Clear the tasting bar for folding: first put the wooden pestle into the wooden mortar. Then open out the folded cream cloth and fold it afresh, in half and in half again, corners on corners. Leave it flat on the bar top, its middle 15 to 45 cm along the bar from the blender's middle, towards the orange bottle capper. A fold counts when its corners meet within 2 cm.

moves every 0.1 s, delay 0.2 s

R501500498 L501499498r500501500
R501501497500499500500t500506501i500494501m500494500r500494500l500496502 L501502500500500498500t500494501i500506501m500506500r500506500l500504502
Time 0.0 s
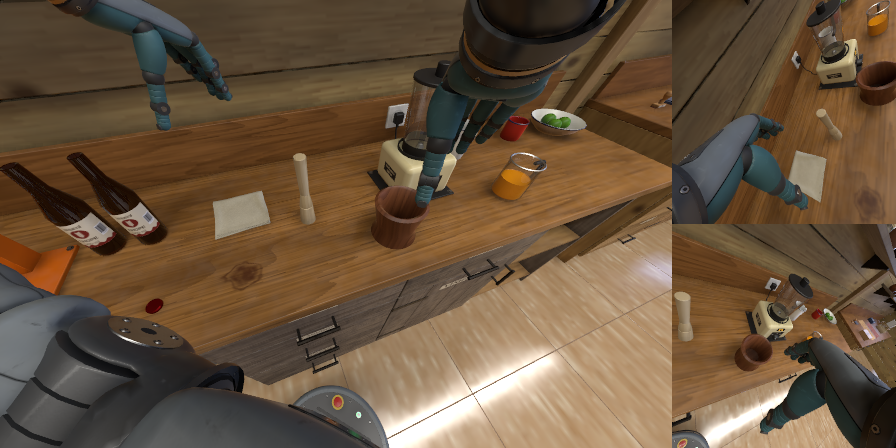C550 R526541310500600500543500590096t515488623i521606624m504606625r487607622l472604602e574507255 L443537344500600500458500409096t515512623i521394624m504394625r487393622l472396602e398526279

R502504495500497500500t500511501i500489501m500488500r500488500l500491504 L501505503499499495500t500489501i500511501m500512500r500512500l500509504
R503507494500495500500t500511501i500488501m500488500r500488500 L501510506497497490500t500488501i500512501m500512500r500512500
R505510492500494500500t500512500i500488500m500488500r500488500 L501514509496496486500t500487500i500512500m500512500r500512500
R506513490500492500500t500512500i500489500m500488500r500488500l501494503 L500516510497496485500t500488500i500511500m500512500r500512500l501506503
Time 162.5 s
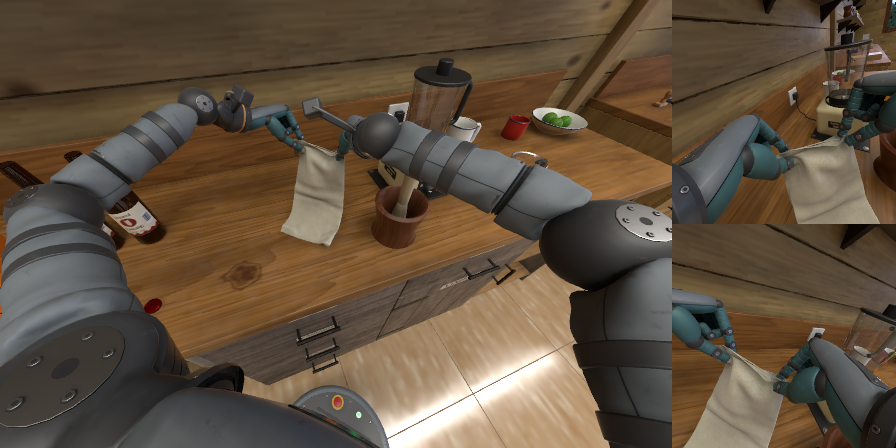C550 R499571371469587537524470592000t515538626i517553626m506545563r490543556l478542551e553538280 L473571382555583506464530412000t515461625i519447626m506455563r490457556l478458551e407553300

R497476499501499497500 L495476497501498498500
R496477499501499497500 L495478496501499498500
R496478499501499497500 L495478496502499498500
R496478499501499497500 L494478495502498499500
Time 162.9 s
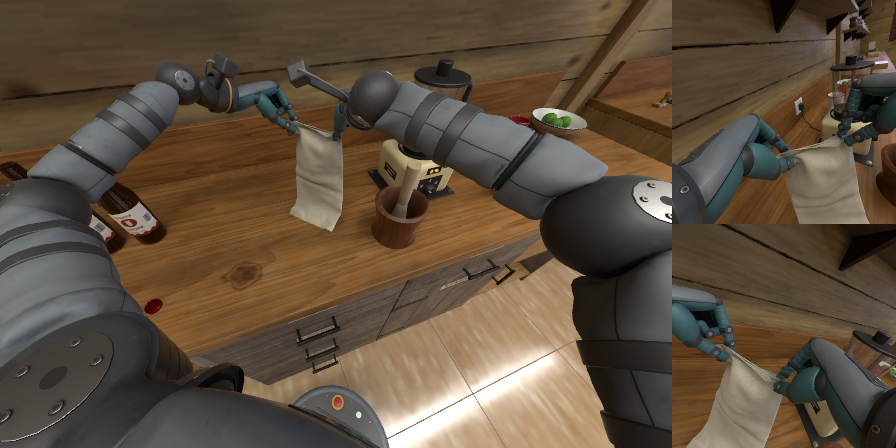C550 R497559372473588538521467592000t515538626i517553626m506545563r490543556l478542551e549532279 L471560382558581510468533411000t515461625i519447626m506455563r490457556l478458551e406550299

R495477498502499497500 L494477495501498499500
R496478498502500497500 L494478495501499498500
R496479498501500497500 L495480495501499498500
R497482498501499497500 L496482496501498499500
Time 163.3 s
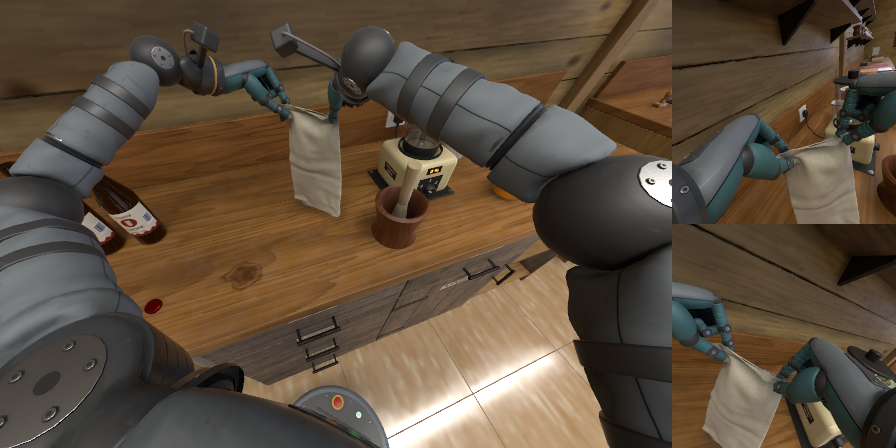C550 R495550373476589540518464592000t515538626i517553626m506545563r490543556l478542551e544528278 L468551381559580513471536411000t515461625i519447626m506455563r490457556l478458551e405549298

R499489498 L498489497
hold
L501499498
hold
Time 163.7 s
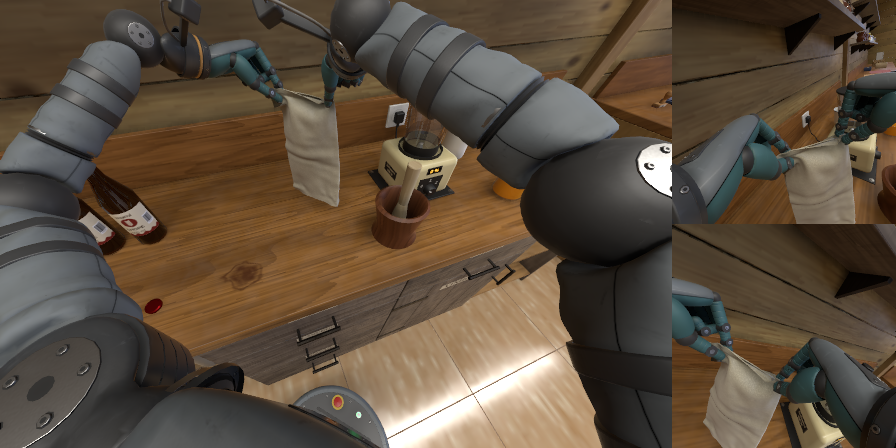C550 R493544373479589540516463591000t515538626i517553626m506545563r490543556l478542551e540526278 L466545380560579515473537411000t515461625i519447626m506455563r490457556l478458551e406548298

R501500497 L500499498
hold
R501500496
hold
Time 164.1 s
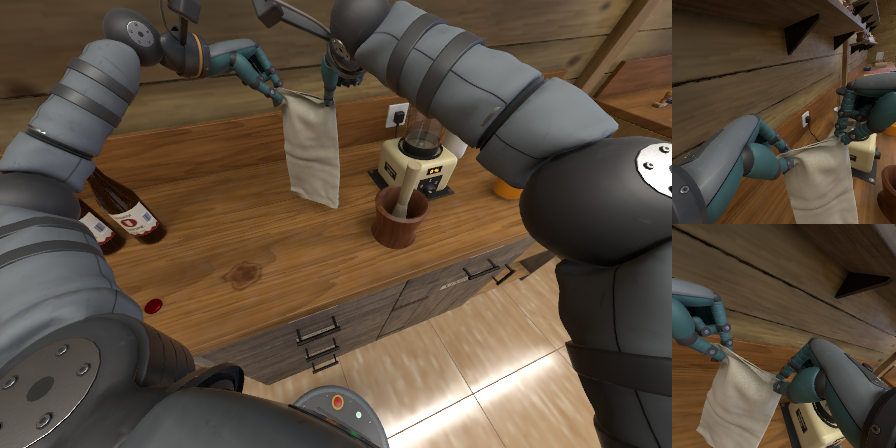C550 R493544373479589540516462591000t515538626i517553626m506545563r490543556l478542551e540526278 L466545380560579514473537411000t515461625i519447626m506455563r490457556l478458551e405548298

hold
hold
hold
hold
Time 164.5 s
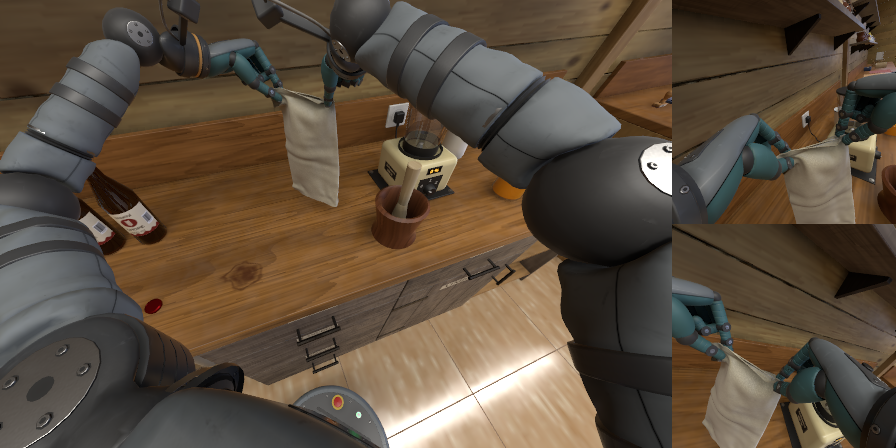C550 R493544373479589540516462591000t515538626i517553626m506545563r490543556l478542551e541526278 L466545380560579514473537411000t515461625i519447626m506455563r490457556l478458551e405548298

hold
hold
hold
hold
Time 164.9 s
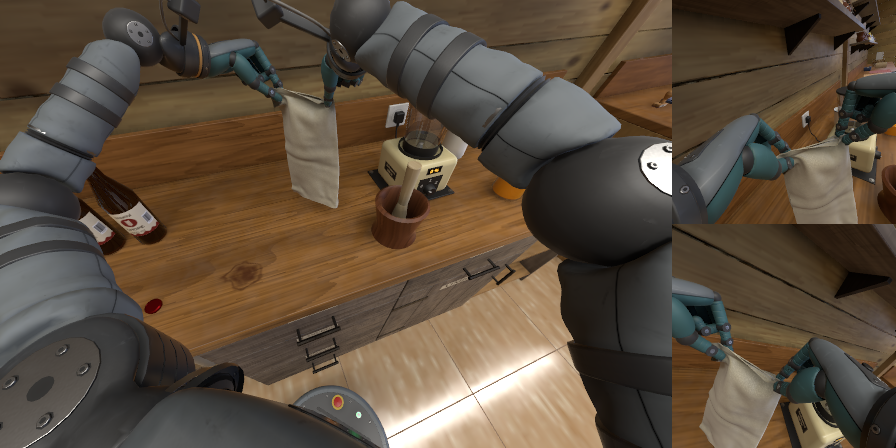C550 R493544373479589540516462591000t515538626i517553626m506545563r490543556l478542551e541526278 L466545380560579514473537411000t515461625i519447626m506455563r490457556l478458551e405548298

hold
hold
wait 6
R499511486 L498511487
R496523475500500501500 L494523475
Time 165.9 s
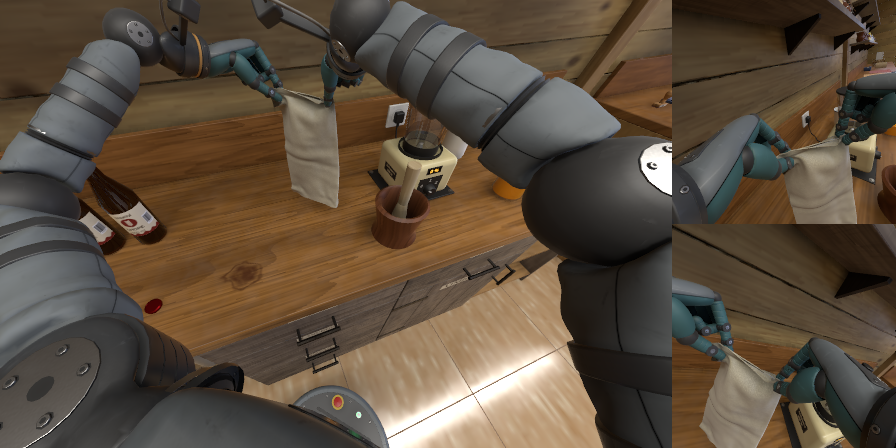C550 R493544372479589540516462591000t515538626i517553626m506545563r490543556l478542551e541526278 L466545380560579515473537411000t515461625i519447626m506455563r490457556l478458551e405548298

R494526468499500502500 L492525468499500500500
R493523465497499503500 L492522466498500501500
R492520464495499503500 L491518465496500502500
R492517463494500503500 L491516463495500502500e486498471
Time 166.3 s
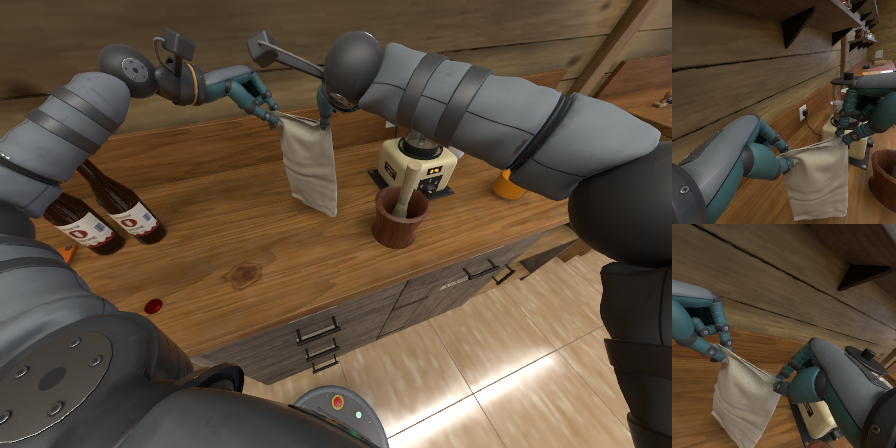C550 R490554361476589539517464592000t515538626i517553626m506545563r490543556l478542551e552526277 L463555368559579514473536411000t515461625i519447626m506455563r490457556l478458551e396548285

R492517464493500504500 L491518464494500502500e489500472
R492520466493499504500 L492520466494501502500
R493524468493499503500 L492523468494501503500
R493526469493499503500 L493525469494500503500
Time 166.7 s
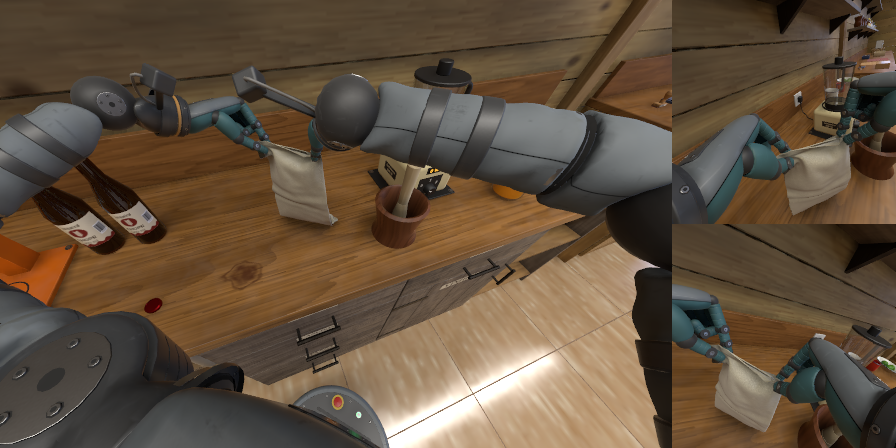C550 R486562346471591531518474595000t515538626i517553626m506545563r490543556l478542551e557527276 L459563353557582507472528408000t515461625i519447626m506455563r490457556l478458551e391546272

R493527470493499504500 L493526469494500503500
R494528471493499504500 L493527470495500502500
R494530472493499504500 L493529472495500502500
R494530474493499503500 L494529474494500503500
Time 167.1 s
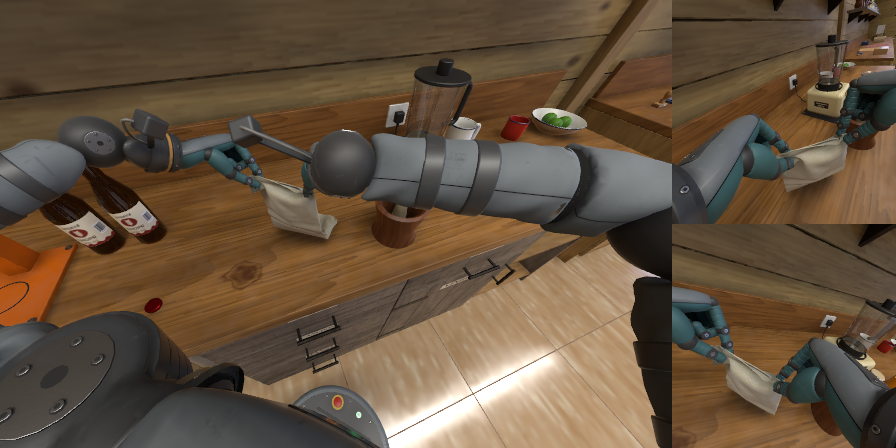C550 R483574333466592521518485597000t515538626i517553626m506545563r490543556l478542551e560531277 L456575340554584501471519406000t515461625i519447626m506455563r490457556l478458551e389544259

R495526478494500503500 L495525478495500503500
R497520482496500502500 L496520482496501502500
R498511489498500501500 L498511489
hold
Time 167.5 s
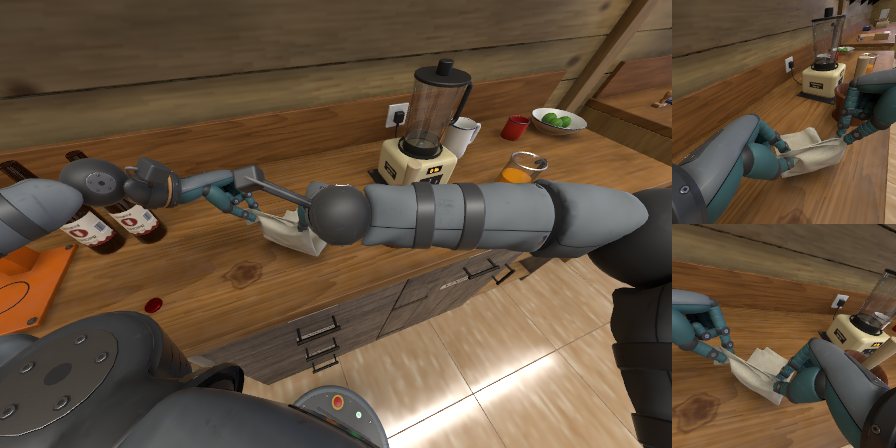C550 R480586323461591513518494598000t515538626i517553626m506545563r490543556l478542551e561537278 L453587331551586494471511405000t515461625i519447626m506455563r490457556l478458551e389543252

hold
hold
R501499498
hold
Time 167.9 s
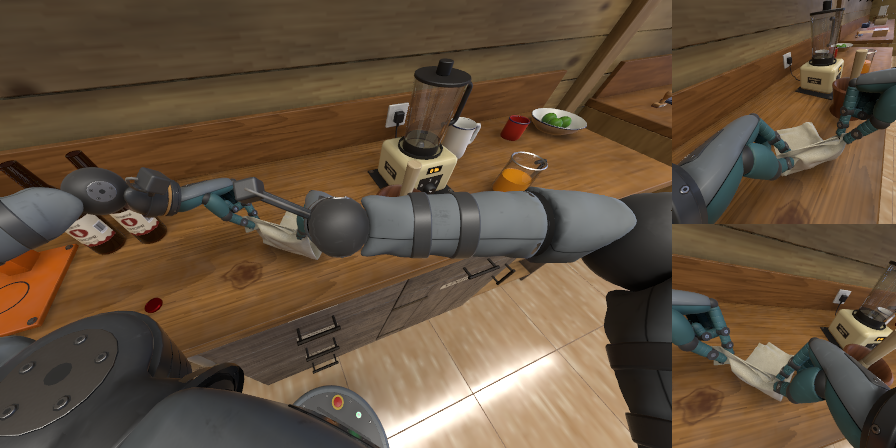C550 R480587322461591512518494598000t515538626i517553626m506545563r490543556l478542551e561537278 L453588330551586494470510405000t515461625i519447626m506455563r490457556l478458551e389543252

R502501502499499499500e502507501 L502501502499500500500
R506504509499498497500e501513502 L506504510498500501500
R509507517498498496500e501515502 L509508518496500501500
R511510522497498494500 L512510523494501501500
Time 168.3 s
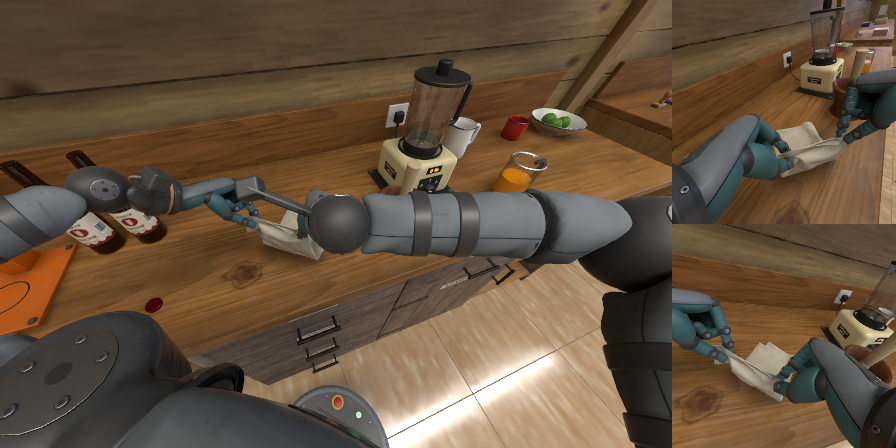C550 R481588324463592511516495599000t515538626i517553626m506545563r490543556l478542551e561540279 L454589332550586492470509405000t515461625i519447626m506455563r490457556l478458551e389543256

R512512522497497493500 L513511525494501502500
R511512522498497493500e493509503 L512513524495501502500
R511513521498497493500e491516504 L512515523495501502500
R510516520498498493500e489514504 L512517522494501502500
